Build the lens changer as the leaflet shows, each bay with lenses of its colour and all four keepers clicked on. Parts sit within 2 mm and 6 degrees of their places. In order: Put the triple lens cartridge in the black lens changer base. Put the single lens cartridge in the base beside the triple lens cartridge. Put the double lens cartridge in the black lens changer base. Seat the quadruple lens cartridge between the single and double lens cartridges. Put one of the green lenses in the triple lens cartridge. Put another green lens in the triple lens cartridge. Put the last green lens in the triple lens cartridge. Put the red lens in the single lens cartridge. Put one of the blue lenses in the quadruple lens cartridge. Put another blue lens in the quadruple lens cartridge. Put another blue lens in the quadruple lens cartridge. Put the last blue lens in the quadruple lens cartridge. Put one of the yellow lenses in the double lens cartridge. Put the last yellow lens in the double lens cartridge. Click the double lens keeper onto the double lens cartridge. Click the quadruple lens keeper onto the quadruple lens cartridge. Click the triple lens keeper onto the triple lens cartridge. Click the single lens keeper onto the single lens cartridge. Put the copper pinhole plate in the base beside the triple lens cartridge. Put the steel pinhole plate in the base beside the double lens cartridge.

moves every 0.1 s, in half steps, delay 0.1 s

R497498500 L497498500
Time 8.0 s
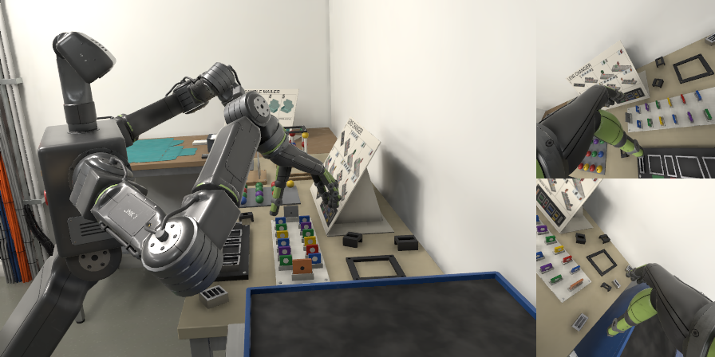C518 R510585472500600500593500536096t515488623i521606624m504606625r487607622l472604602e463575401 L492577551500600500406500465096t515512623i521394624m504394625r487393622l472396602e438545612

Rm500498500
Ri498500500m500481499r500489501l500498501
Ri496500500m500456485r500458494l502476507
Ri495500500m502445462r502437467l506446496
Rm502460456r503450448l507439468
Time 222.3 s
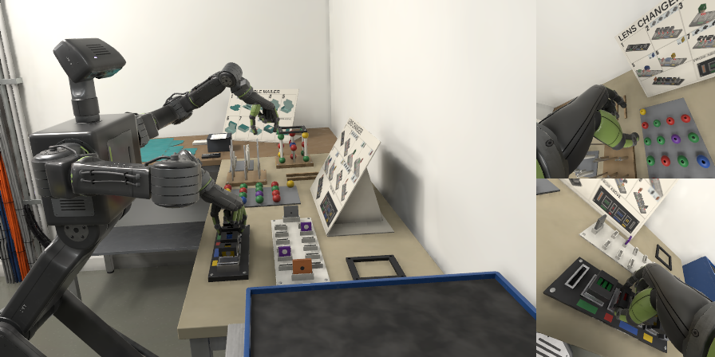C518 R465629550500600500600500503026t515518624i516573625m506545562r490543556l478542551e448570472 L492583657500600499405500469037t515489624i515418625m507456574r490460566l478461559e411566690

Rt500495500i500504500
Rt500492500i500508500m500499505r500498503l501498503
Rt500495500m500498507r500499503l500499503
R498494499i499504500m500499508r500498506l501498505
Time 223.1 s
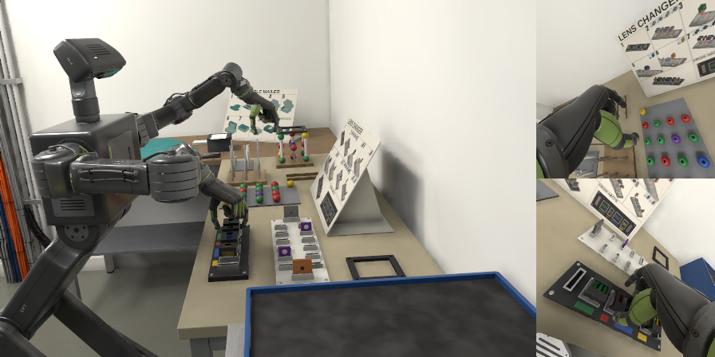C518 R467621548500600500600500503037t515511624i515582625m506543574r490541563l478540557e447566470 L492583657500600499405500469037t515489624i515418625m507456574r490460566l478461559e411566690

R546460442r500500502
R559484429t500501500l501500502
R565498424r500499501
R565500424r500499501
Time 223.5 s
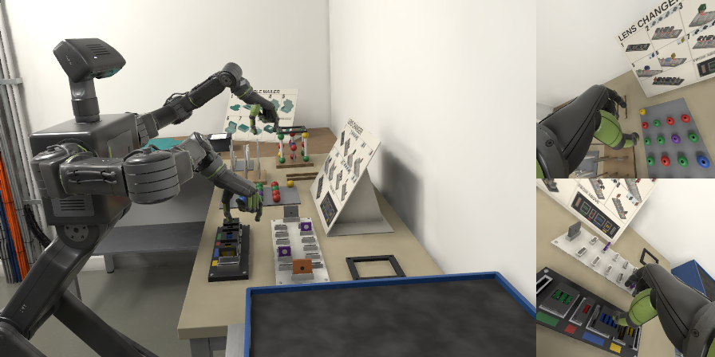C518 R479617534500600500600500503036t515511624i515582625m506543574r490541565l479539559e439564457 L492583657500600499405500469037t515489624i515418625m507456574r490460566l478461559e411566690

R564498423
R563498425
R563498425
R561498426
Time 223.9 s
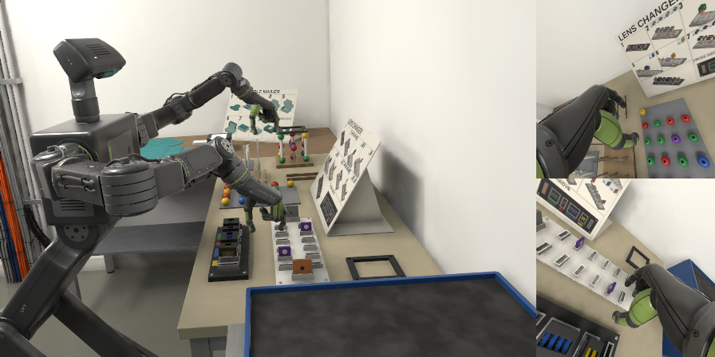C518 R492617520500600500600500503036t515511624i515582625m506543574r490540566l479539560e433565450 L492583657500600499405500469037t515489624i515418625m507456574r490460566l478461559e411566691

R559498429
R554500436
R544504446
R536508457
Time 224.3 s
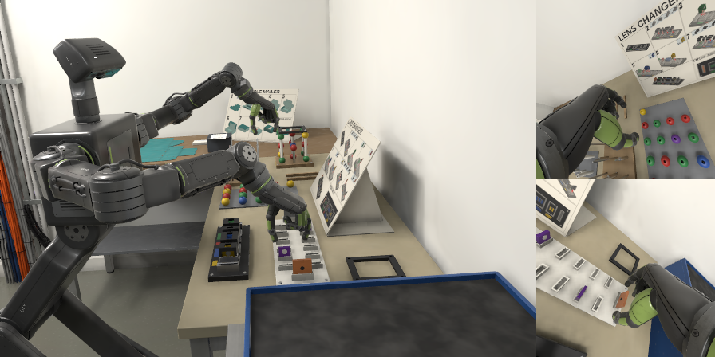C518 R507617504499600500600501503036t515511624i515582625m506543574r490540566l479539560e429567446 L492583657500600499405500469037t515489624i515418625m507456574r490460566l478461559e411566691

R525516471
R513524483
R504522491
R501514496
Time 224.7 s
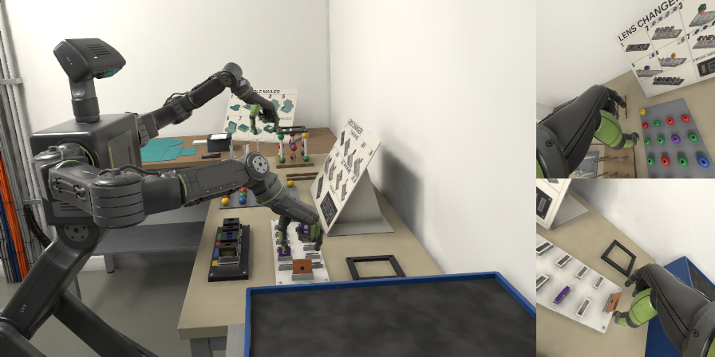C518 R511622499500600500600500503036t515511624i515582625m506543574r490540566l479539560e429569446 L492583657500600499405500469037t515489624i515418625m507456574r490460566l478461559e411566691

hold
hold
hold
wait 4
R497518498
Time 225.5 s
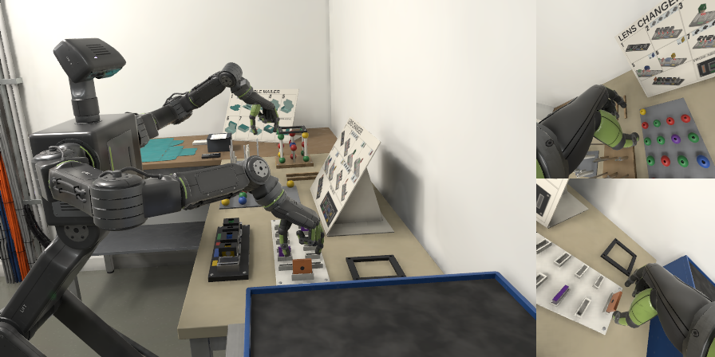C518 R511623499500600500600500503036t515511624i515582625m506543574r490540566l479539560e429569446 L492583657500600499405500469037t515489624i515418625m507456574r490460566l478461559e411566691

R496536499e502510501
R496540499
R496532499
R496516499
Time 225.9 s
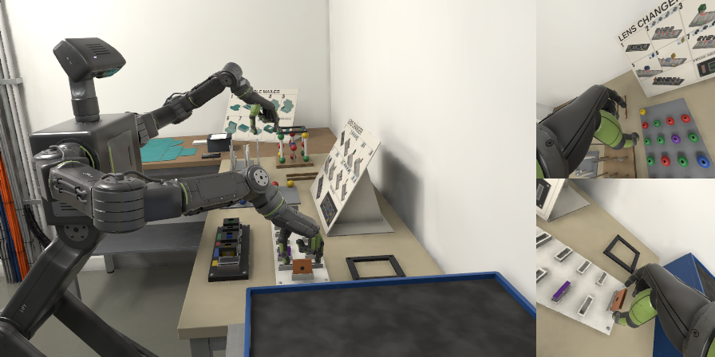C518 R510630499500600500600500503036t515511624i515582625m506543574r490540566l479539560e429572446 L492583657500600499405500469037t515489624i515418625m507456574r490460566l478461559e411566691

R497502498
hold
R498498499
hold
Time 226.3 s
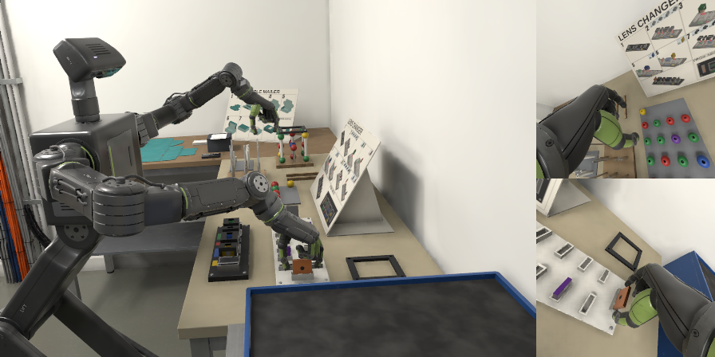C518 R510631499500600500600500503036t515511624i515582625m506543574r490540566l479539560e429572446 L492583657500600499405500469037t515489624i515418625m507456574r490460566l478461559e411566691

hold
Rt500505500i500495500
R498500499
Ri500495500
Rt500504500i500495500
Rt500504500i500495500
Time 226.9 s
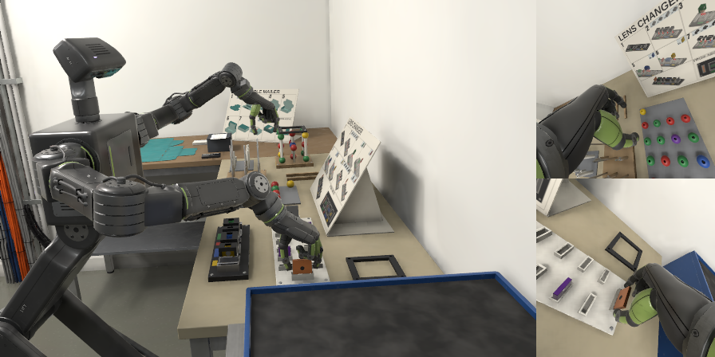C518 R510632499500600500600500503029t515516624i515577625m506543574r490540566l479539560e429573446 L492583657500600499405500469037t515489624i515418625m507456574r490460566l478461559e411566691

Rt500504500i500496500
Rt500501500i500499500
R497494500t501507499i501493499m500500499r500500499l500500499
R497476500t501514497i502486497m500500497r500500497l500500497
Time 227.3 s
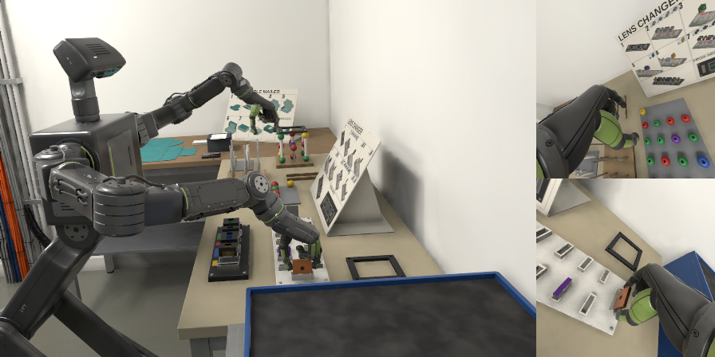C518 R510632499500600500600500503026t515518625i515574625m506543574r490540566l479539560e429573446 L492583657500600499405500469037t515489624i515418625m507456574r490460566l478461559e411566691

R497454500t501518496i502481496
R494426505i502482496m500500497r500500497l501500497
R487412517t501519496i502481495m500500497r500500497l501501498
R470434545m500500497l501501498
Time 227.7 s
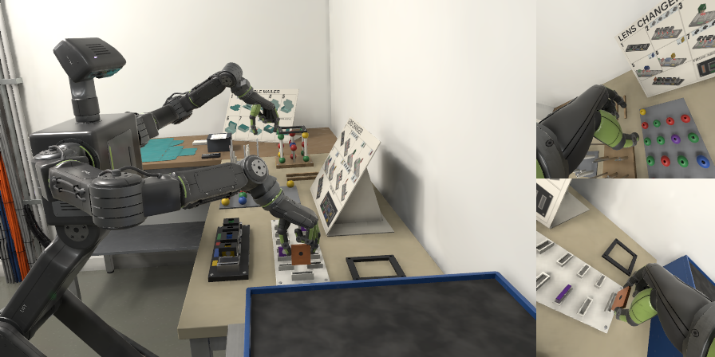C518 R509618501500600500600500503024t515519624i515573625m506543570r490540562l479540556e429567446 L492583657500600499405500469037t515489624i515418625m507456574r490460566l478461559e411566691

R455468572m500500497r500500497l500500498
R448488584m500500497l500500498
R445494589i503482496m500500497r500501497l500500498
R445498589e534486538
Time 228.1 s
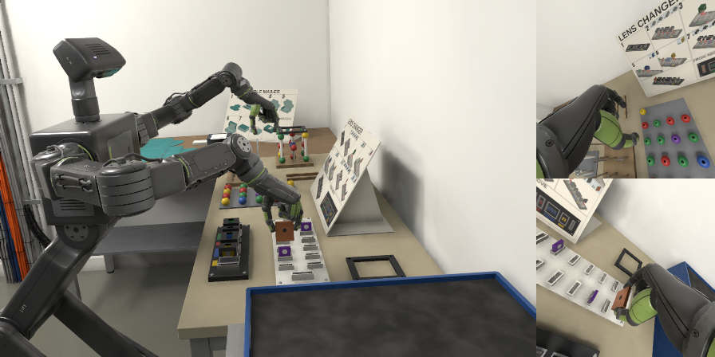C518 R500614516500600500600500503024t515519624i515572625m506543566r490540559l479540554e432564449 L492583657500600499405500469037t515489624i515418625m507456574r490460566l478461559e411566691

R444498586m500501497r500501498l500501498
R443498588
R444496586
R444496586t502519496m500501499r500501499l500501499
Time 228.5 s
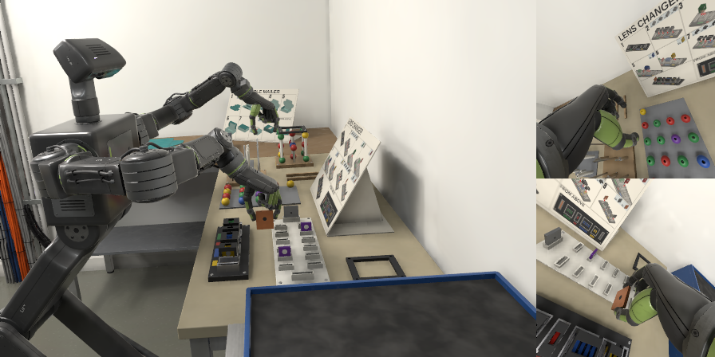C518 R488614536500600500600500503024t515519624i516573625m506544563r490541557l478541552e440562459 L492583657500600499405500469037t515489624i515418625m507456574r490460566l478461559e411566691

R446498587
R444498586
R444496586r499501499
R447496583
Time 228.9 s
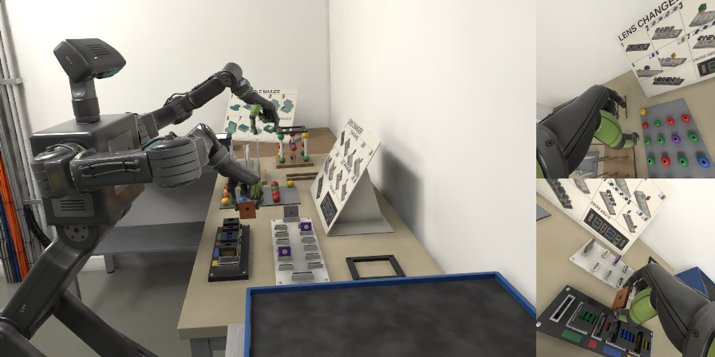C518 R476614556500600500600500503025t515519624i516573625m506545562r490542556l478542551e449560475 L492583657500600499405500469037t515489624i515418625m507456574r490460566l478461559e411566690

R451500574
R459510560
R469520547
R481528528
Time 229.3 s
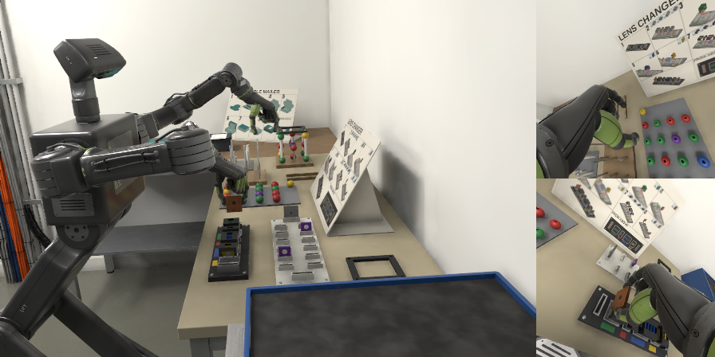C518 R466616571500600500600500503025t515519624i516573625m506545562r490543556l478542551e454560493 L492583657500600499405500469037t515489624i515418625m507456574r490460566l478461559e411566690

R489532512
R493526502t503519496
R496514499
R498506499
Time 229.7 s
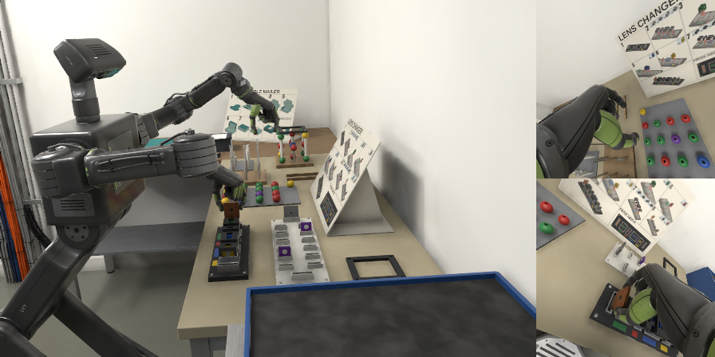C518 R465622574500600500600500503025t516519624i516572625m506545562r490543556l478542551e455564498 L492583657500600499405500469037t515489624i515418625m507456574r490460566l478461559e411566690

R498500499
hold
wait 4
R498504496
R499512494
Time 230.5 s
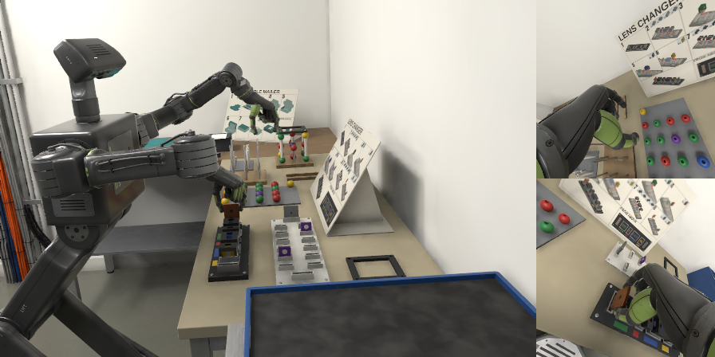C518 R465623574500600500600500503025t516519624i516572625m506545562r490543556l478542551e455564498 L492583657500600499405500469037t515489624i515418625m507456574r490460566l478461559e411566690

R498520496
R497522498
R498522499
R498518499
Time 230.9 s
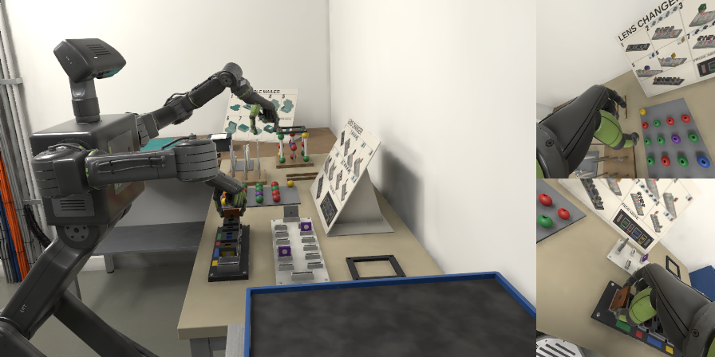C518 R465628574500600500600500503025t516519624i516572625m506545562r490543556l478542551e455567498 L492583657500600499405500469037t515489624i515418625m507456574r490460566l478461559e411566690

R498510499
hold
hold
R497500498t502514497i501486497
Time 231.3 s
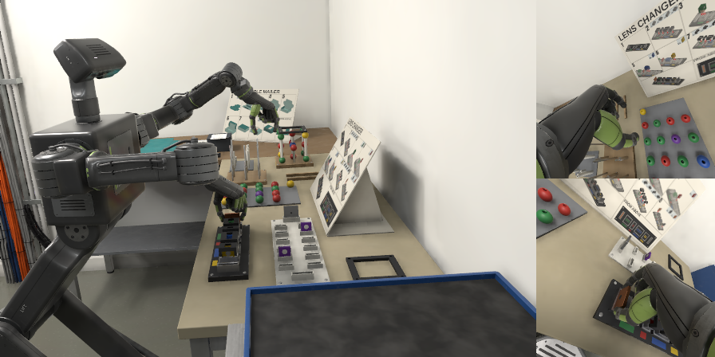C518 R465630574500600500600500503025t516519624i516573625m506545562r490543556l478542551e455568498 L492583657500600499405500469037t515489624i515418625m507456574r490460566l478461559e411566690

Rt500505499i500495499
Rt500499500i500501500
Rt500497500i500503500
Rt500495500i500505500
Rt500494500i500507500m500499505r500500503l500498503
Rt499496500m500498507r500499503l500499503
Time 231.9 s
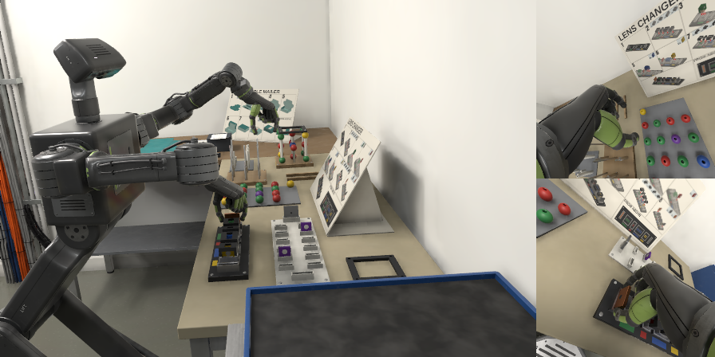C518 R465630574500600500600500503031t516515624i516577625m506545563r490543556l478542551e455568498 L492583657500600499405500469037t515489624i515418625m507456574r490460566l478461559e411566690

R498494499i499503500m500499508r500498507l501498506
R498474499m500500506r500499503l501499503
R503450500m500500504r500500502
R528440506m500500503r500500502l500500502
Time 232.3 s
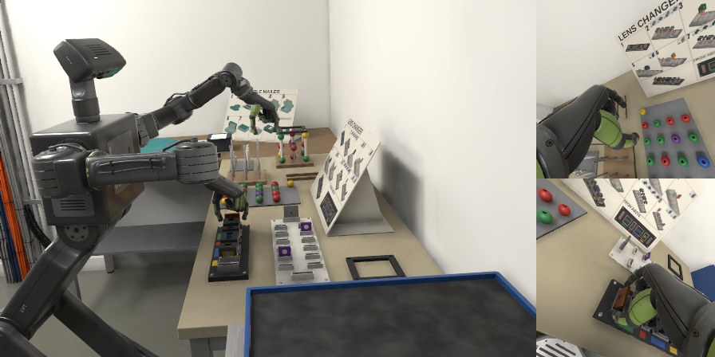C518 R465626574500600500600500503036t515512624i515581625m506544572r490541562l478540556e455565498 L492583657500600499405500469037t515489624i515418625m507456574r490460566l478461559e411566690

R557442518
R579464525r500500502
R595486530r500500502l501500502
R601498532
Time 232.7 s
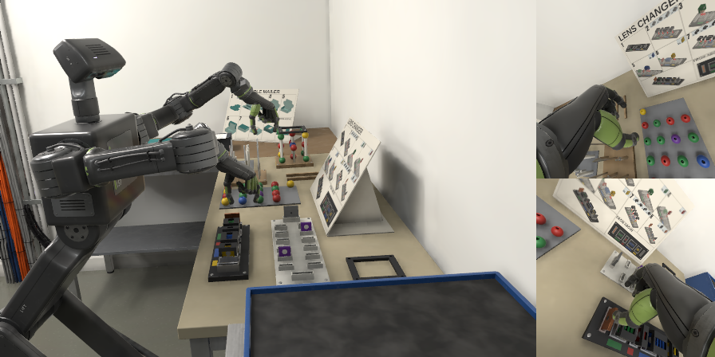C518 R479617579500600500600500503036t515512624i515581625m506544574r490541564l478540558e455561501 L492583657500600499405500469037t515489624i515418625m507456574r490460566l478461559e411566690

R599500532r500500502
R593504530r500499501
R583510526e501526551
R559530518e501550538
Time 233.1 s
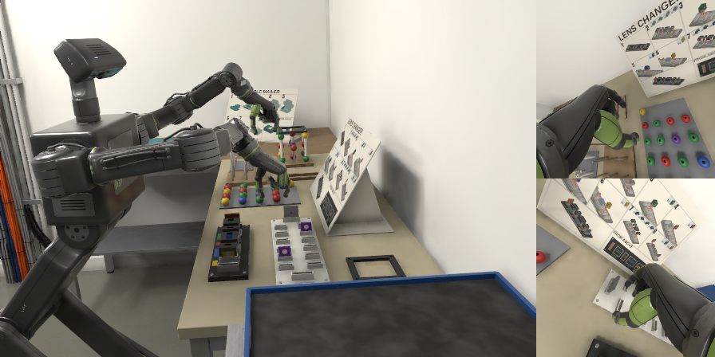C518 R501618586499600500600501503036t515512624i515582625m506544574r490540566l479540559e455565511 L492583657500600499405500469037t515489624i515418625m507456574r490460566l478461559e411565690

R531552509e500554523
R512556501e499544514
R501542498e498530503
R498530499
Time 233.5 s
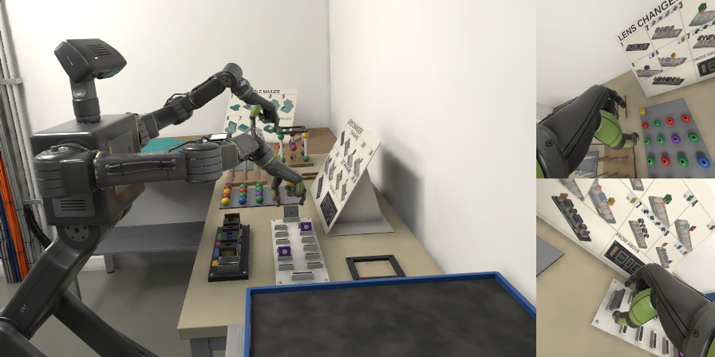C518 R508627588500600500600500503036t515512624i515582625m506544574r490540566l479540559e455574514 L492583657500600499405500469037t515489624i515418625m507456574r490460566l478461559e411565691

R497520498
R497508498
hold
R498498499
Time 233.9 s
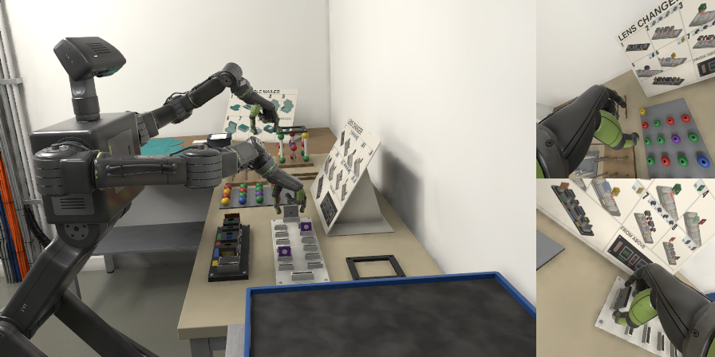C518 R508632588500600500600500503036t515512624i515582625m506544574r490540566l479540559e455575514 L492583657500600499405500469037t515489624i515418625m507456574r490460566l478461559e411565691

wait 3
Rt500505500i500495500
R500496497
Rt500505500i500495500
R500498497t500504500i500495500
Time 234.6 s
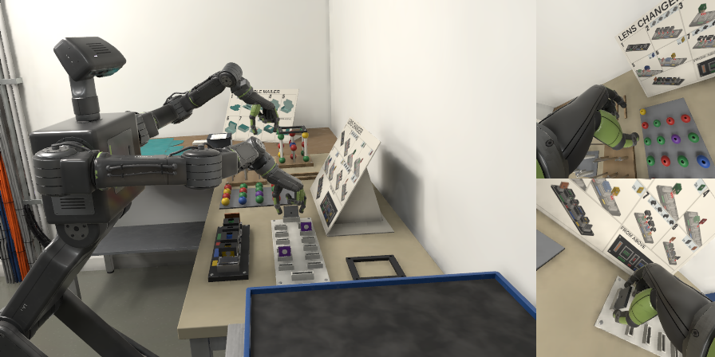C518 R508631588500600500600500503029t515516624i515577625m506544574r490540566l479540559e455575514 L492583657500600499405500469037t515489624i515418625m507456574r490460566l478461559e411565691

Rt500504500i500495500
Ri500495500
hold
R497494498t500510498i501490498m500500498r500501498l500500498
R497476498t501517497i502483496m500500497r500500497
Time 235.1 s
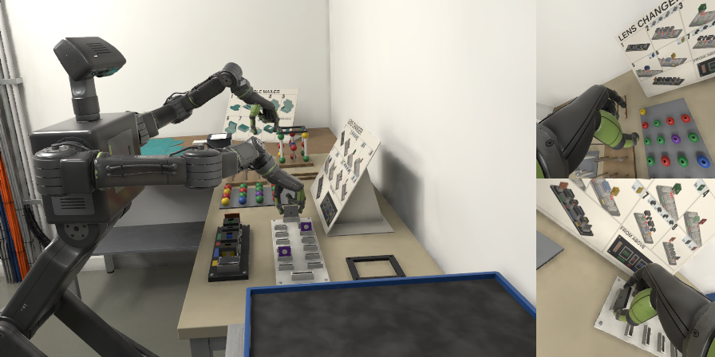C518 R508631588500600500600500503026t515518624i515574626m506544574r490540566l479540559e455575514 L492583657500600499405500469037t515489624i515418625m507456574r490460566l478461559e411565691

R497452498t501518497i502482496m500500497r500500497l501500497
R494426491t501519496i502481496m500500497r500500497
R489412479m500500497r500500497l501501498
R472434451m500500497r500500497l500500498
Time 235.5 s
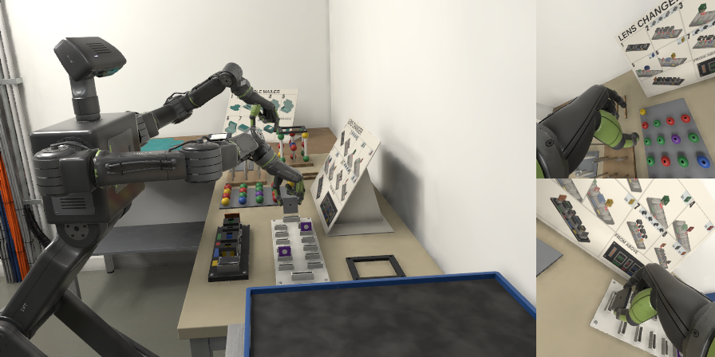C518 R508622587500600500600500503024t515519624i515573625m506544571r490540563l479540556e455570513 L492583657500600499405500469037t515489624i515418625m507456574r490460566l478461559e411565691

R458466423m500500497r500500497l500500498
R452488408
R450496407i503481495m500500497r500501497l500501498
R448498407e482508408
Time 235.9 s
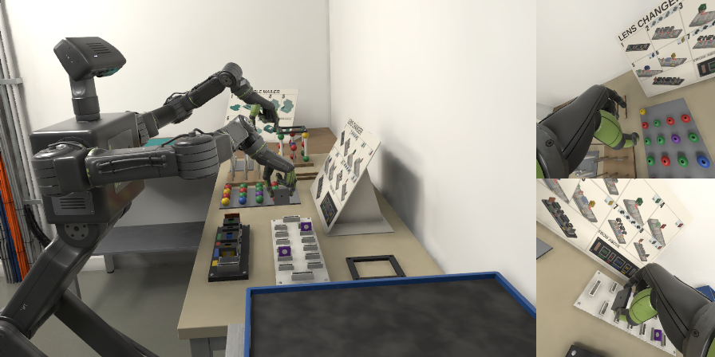C518 R500613573501600500600499503024t515519624i514573625m507544567r490540559l479540554e455564496 L492583657500600499405500469037t515489624i515418625m507456574r490460566l478461559e411565691

R448498407t501519496m500500497l500501498e475506408
R448500407
R449500406m500501498r500501499l500501499
R449500406
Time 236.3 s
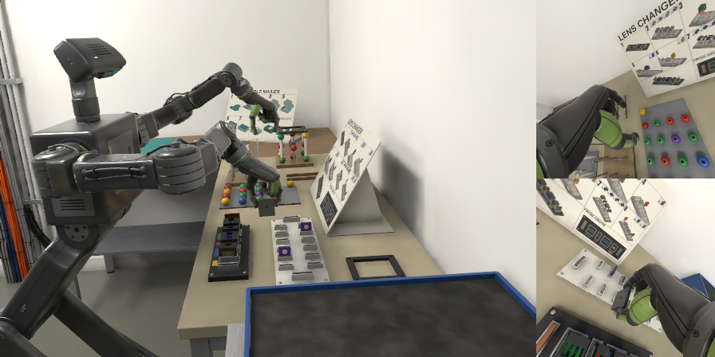C518 R488613550501600500600499503024t515519624i515572625m507544563r490541557l478541552e447565470 L492583657500600499405500469037t515489624i515418625m507456574r490460566l478461559e411566691

R450498407
R450498407r500502499
R451500410
R452500411
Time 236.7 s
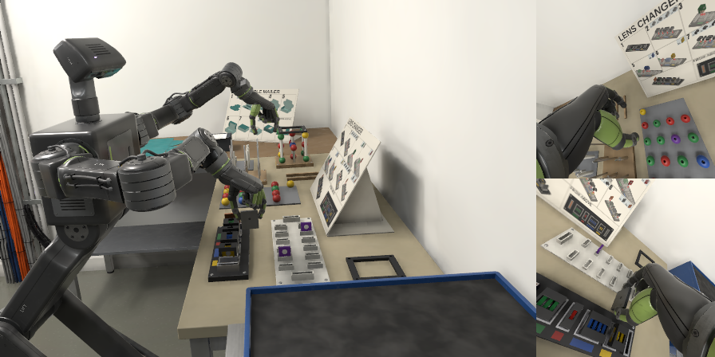C518 R478613532501600500600499503024t515519624i515572625m507545562r490542556l478542551e437565455 L492583657500600499405500469037t515489624i515418625m507456574r490460566l478461559e411566691

R455500418
R463508434
R472520448
R483530467
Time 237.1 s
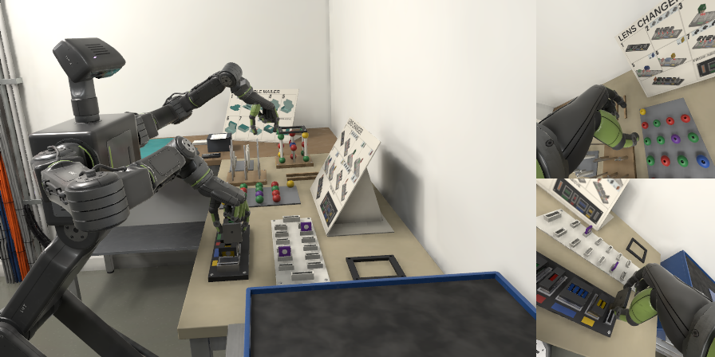C518 R468615513500600501600500503024t515519624i515572625m507545562r490543556l478542551e417568438 L492583657500600499405500469037t515489624i515418625m507456574r490460566l478461559e411566691

R491532483
R495526494
R498516499
hold
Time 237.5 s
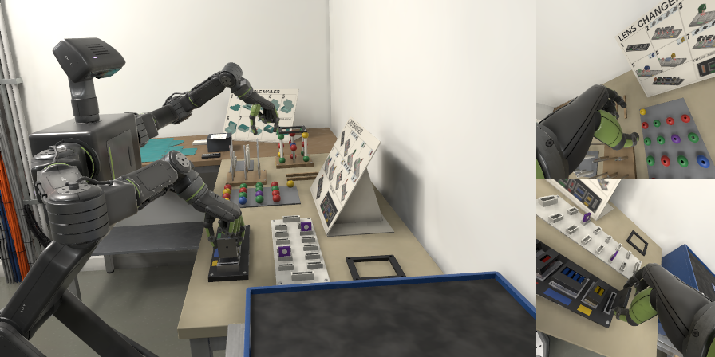C518 R467621510500600500600500503024t515519624i515572625m507545562r490543556l478542551e414571436 L492583657500600499405500469037t515489624i515418625m507456574r490460566l478461559e411566691

R498500499
hold
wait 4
R494498501
R493502502
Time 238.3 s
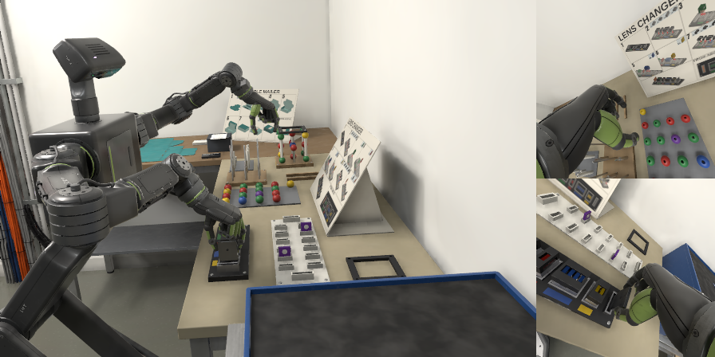C518 R467622510500600500600500503024t515519624i515572625m507545562r490543556l478542551e415571436 L492583657500600499405500469037t515489624i515418625m507456574r490460566l478461559e411566691

R495510504
R497516500
R497520498
R497520498
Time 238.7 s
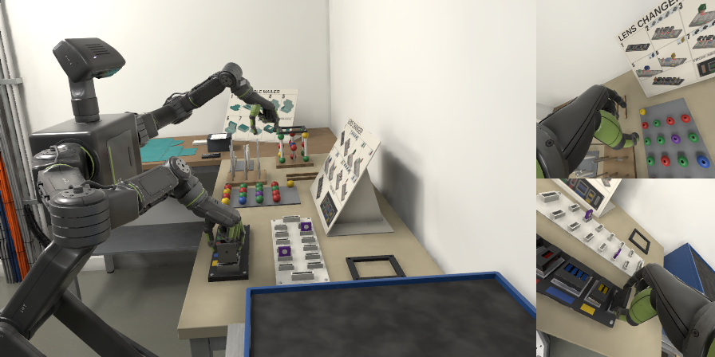C518 R466625511500600500600500503024t515519624i515572625m507545562r490543556l478542551e415573437 L492583657500600499405500469037t515489624i515418625m507456574r490460566l478461559e411566691

R498518499
R498516499
hold
hold
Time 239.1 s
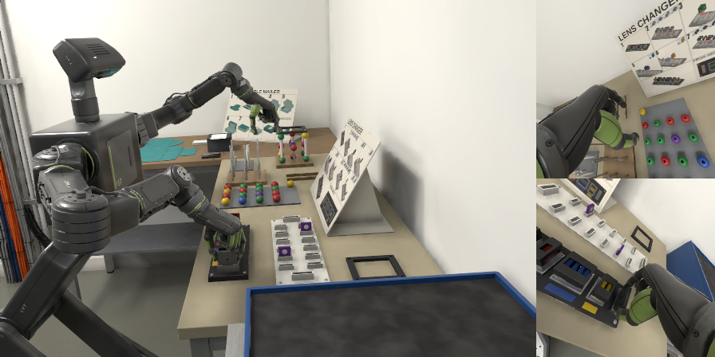C518 R466629510500600500600500503024t515519624i515572625m507545562r490543556l478542551e415575437 L492583657500600499405500469037t515489624i515418625m507456574r490460566l478461559e411566691

hold
R498500499t500510498i501491498
R498502499t500499500i500499500
Rt500498500i500502500
Rt500496500i500504500
Rt500491500i500511500m500499503r500499502l500499501
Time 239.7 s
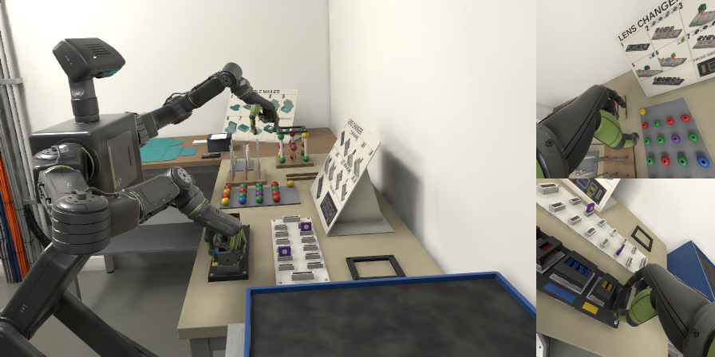C518 R466630511500600500600500503028t515517624i515574625m507545562r490543556l478542551e415575437 L492583657500600499405500469037t515489624i515418625m507456574r490460566l478461559e411566691

Rt500491500i500511500m500499507r500496503l501498505
Rt500495500i500507500m500499508r500499505l500499503
R497494500i500501500m500500506r500499503l501498503
R497474500m500500505r499501505l501498503
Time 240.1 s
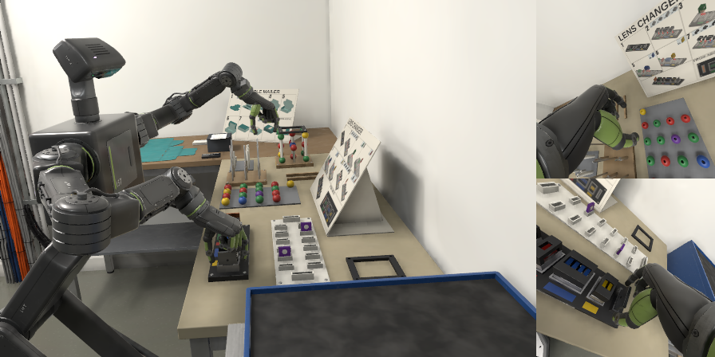C518 R466630510500600500600500503040t515509624i515585625m507543569r490540559l478540555e415575437 L492583657500600499405500469037t515489624i515418625m507456574r490460566l478461559e411566691

R498450499
R497422498r500501503l500500502e498458499 Le500502500
R497404498r500500502l500500501e499448502
R496402492l500500501
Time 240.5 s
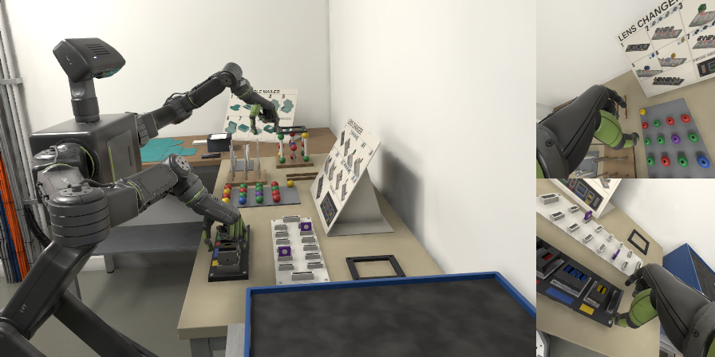C518 R466617510500600500600500503040t515509624i515584625m507543574r490541564l479539558e415567436 L492583657500600499405500469037t515489624i515418625m507456574r490460566l478461559e411566690

R496408482l500500501
R495424471r500499501
R494442462
R494464458
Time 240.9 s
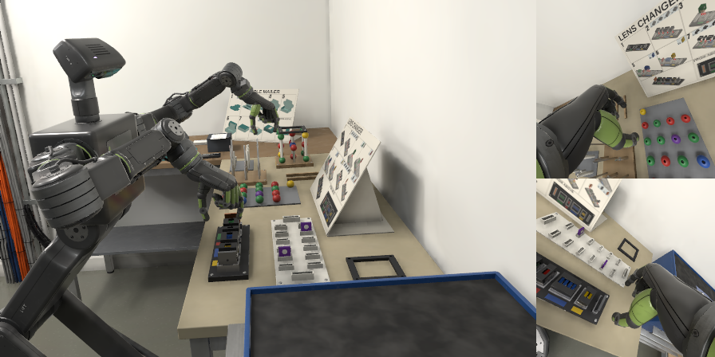C518 R466599506500600500600500503040t515509624i515584625m507543574r490541565l478539559e409561434 L492583657500600499405500469037t515489624i515418625m507456574r490460566l478461559e411566690

R495480461
R495490471
R497496480
hold
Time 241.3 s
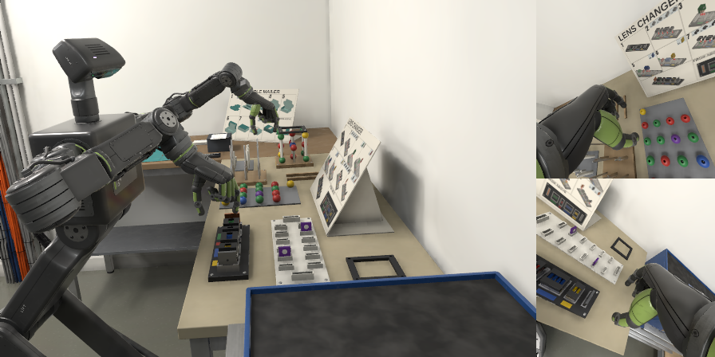C518 R465595499500600500600500503040t515509624i515584625m507543574r490540566l478539559e402562431 L492583657500600499405500469037t515489624i515418625m507456574r490460566l478461559e411566690

hold
R498498499
hold
hold
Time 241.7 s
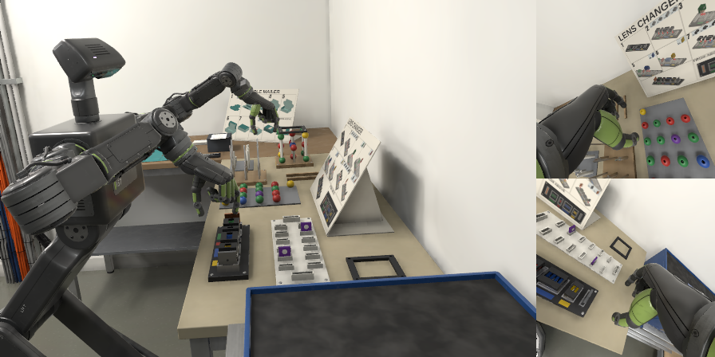C518 R465595498500600500600500503040t515509624i515584625m507543574r490540566l478539559e402562431 L492583657500600499405500469037t515489624i515418625m507456574r490460566l478461559e411566690

hold
hold
hold
hold
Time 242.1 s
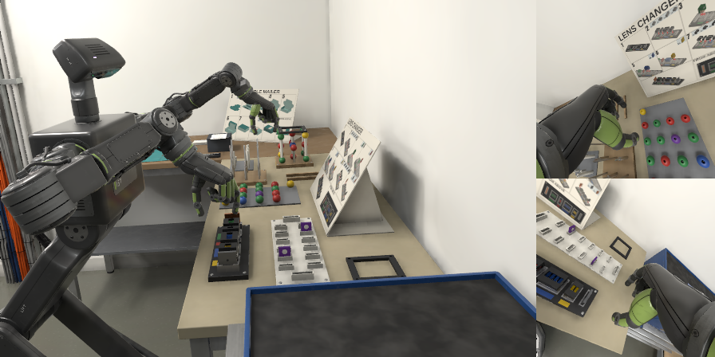C518 R465595498500600500600500503040t515509624i515584625m507543574r490540566l478539559e402562431 L492583657500600499405500469037t515489624i515418625m507456574r490460566l478461559e411566690

hold
hold
hold
hold
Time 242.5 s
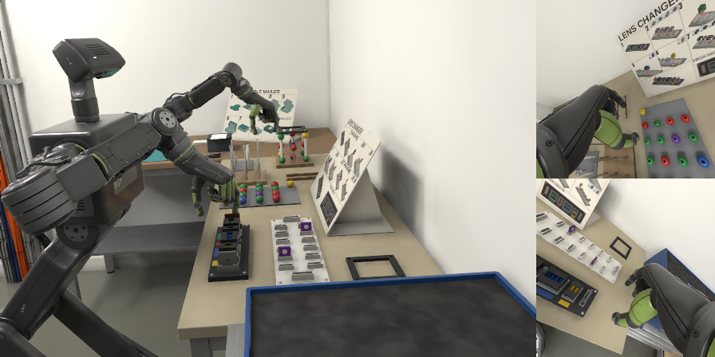C518 R465595498500600500600500503040t515509624i515584625m507543574r490540566l478539559e402562431 L492583657500600499405500469037t515489624i515418625m507456574r490460566l478461559e411566690

done
